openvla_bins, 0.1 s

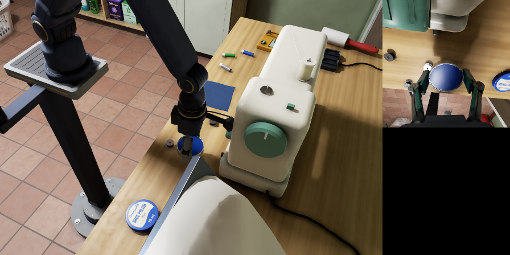R -1 50 776, -2 66 75, -25 72 -64, 70. Camera 1525, 1 -66 -75

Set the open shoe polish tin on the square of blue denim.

130 122 133 128 128 128 161
